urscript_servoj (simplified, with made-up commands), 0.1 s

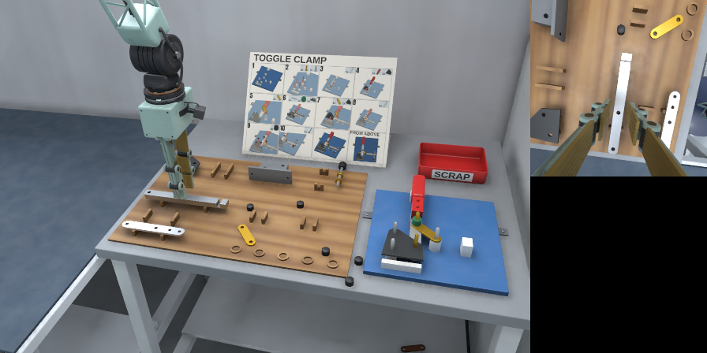R joints 40 41 115 -1 24 83, 556 -452 67, 0 -1 -100, -85 53 0, 34. Torso joints 154. Base. Camera -472 -406 744, 81 -20 -55, -28 -96 -6
servoj([0.7068, 0.7166, 2.0082, -0.0185, 0.4130, 1.4429])
rq_move(206)
set_torso([0.154])
set_base([0.000, 0.000, 0.0000])

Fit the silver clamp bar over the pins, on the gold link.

servoj([0.7103, 0.7184, 2.0095, -0.0042, 0.4093, 1.4358])
